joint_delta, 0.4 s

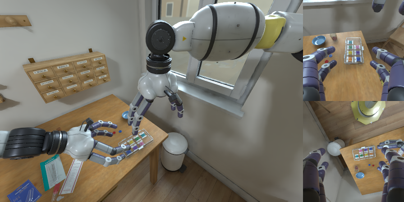R joints 118 28 -97 111 -67 87 154, 557 -105 255, 3 0 -100, -29 96 -1, 202, tips 29 -117 235, 29 116 235, -29 116 235, -29 -116 235. L joints 114 55 -127 136 -126 19 -51, 569 100 111, 35 -71 -60, -90 -44 -1, 136, tips 29 81 235, 29 -80 235, -29 -80 235, -29 81 235. Torso joints 505. Camera 159 -15 646, 80 -13 -59, -17 -99 0

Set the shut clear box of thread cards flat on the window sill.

R454475474520432440498500t500500500i500500500m500500500r500500500 L574643469543787537180501t500500500i500500500m500500500r500500500
